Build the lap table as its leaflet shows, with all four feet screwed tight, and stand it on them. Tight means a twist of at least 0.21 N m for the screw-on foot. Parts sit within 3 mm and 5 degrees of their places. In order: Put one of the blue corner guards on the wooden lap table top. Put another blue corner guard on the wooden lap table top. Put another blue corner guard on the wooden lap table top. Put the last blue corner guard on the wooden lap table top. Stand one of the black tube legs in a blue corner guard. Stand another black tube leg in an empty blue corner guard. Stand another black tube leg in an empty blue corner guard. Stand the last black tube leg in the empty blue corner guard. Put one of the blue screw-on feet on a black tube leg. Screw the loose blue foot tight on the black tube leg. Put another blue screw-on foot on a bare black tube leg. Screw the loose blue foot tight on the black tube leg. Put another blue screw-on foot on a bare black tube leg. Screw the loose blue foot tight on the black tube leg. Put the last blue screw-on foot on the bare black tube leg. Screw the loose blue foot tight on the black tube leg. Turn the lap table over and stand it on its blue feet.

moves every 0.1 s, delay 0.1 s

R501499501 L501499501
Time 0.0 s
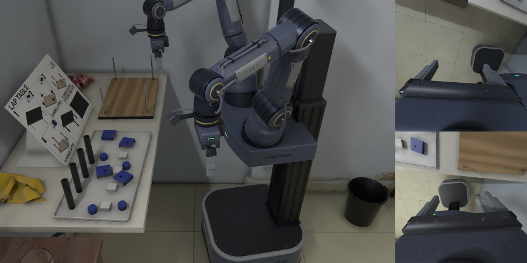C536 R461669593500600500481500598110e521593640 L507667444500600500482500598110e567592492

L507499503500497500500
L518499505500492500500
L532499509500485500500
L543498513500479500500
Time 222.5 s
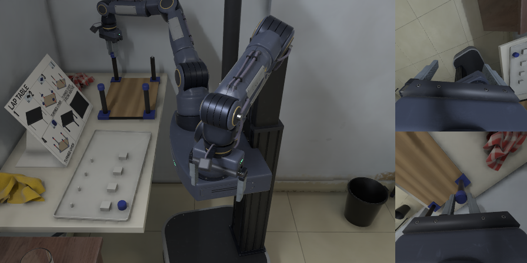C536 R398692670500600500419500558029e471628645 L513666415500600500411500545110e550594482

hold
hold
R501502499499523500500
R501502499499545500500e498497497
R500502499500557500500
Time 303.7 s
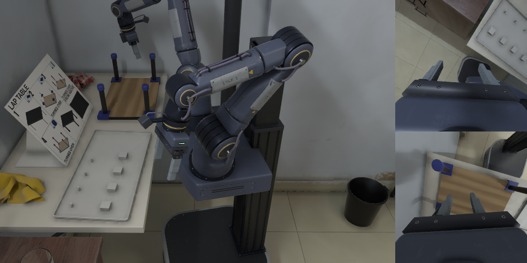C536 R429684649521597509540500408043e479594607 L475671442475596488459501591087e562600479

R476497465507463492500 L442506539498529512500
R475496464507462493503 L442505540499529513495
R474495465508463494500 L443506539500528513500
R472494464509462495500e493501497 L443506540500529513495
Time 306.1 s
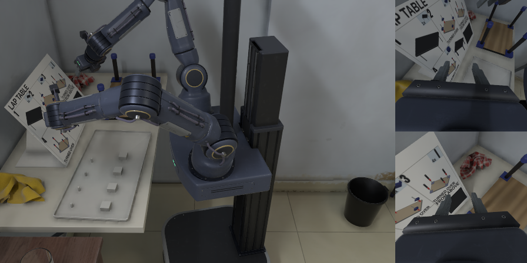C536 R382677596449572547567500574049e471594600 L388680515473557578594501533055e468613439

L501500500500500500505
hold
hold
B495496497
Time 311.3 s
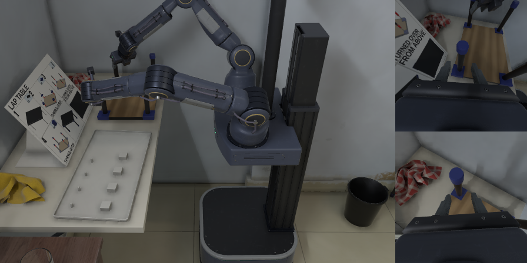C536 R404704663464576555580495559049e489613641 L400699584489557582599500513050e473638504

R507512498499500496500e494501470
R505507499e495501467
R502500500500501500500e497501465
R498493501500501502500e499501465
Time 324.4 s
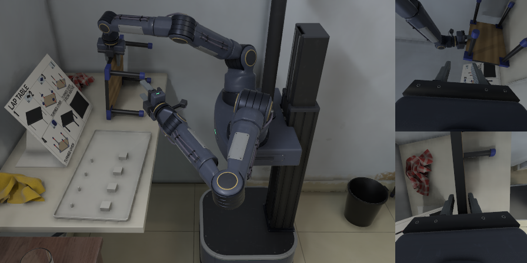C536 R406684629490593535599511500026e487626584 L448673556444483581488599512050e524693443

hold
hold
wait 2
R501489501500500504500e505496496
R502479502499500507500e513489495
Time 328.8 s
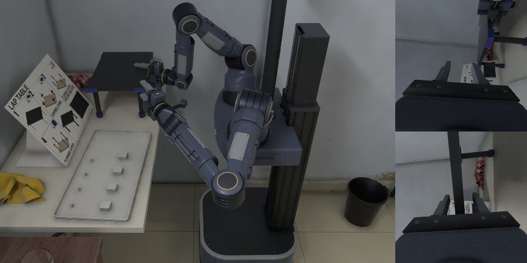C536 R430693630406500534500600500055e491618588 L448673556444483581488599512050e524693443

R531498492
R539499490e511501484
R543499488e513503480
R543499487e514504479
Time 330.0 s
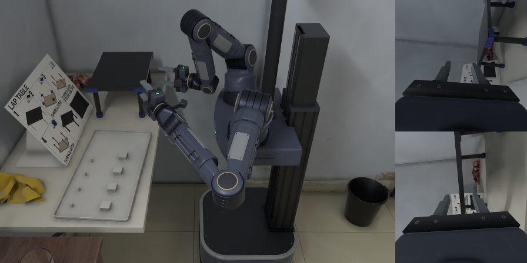C536 R458692619406500534500600500055e500619574 L448673556444483581488599512050e524693443

hold
hold
hold
hold
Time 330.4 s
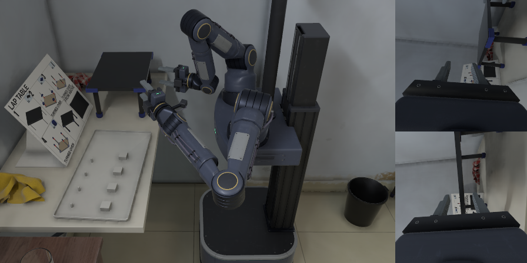C536 R458692619406500534500600500055e500619574 L448673556444483581488599512050e524693443

hold
hold
hold
hold
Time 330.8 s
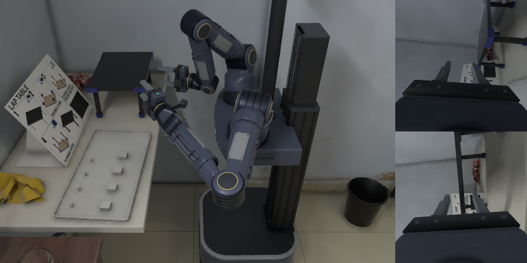C536 R458692619406500534500600500055e500619574 L448673556444483581488599512050e524693443

done
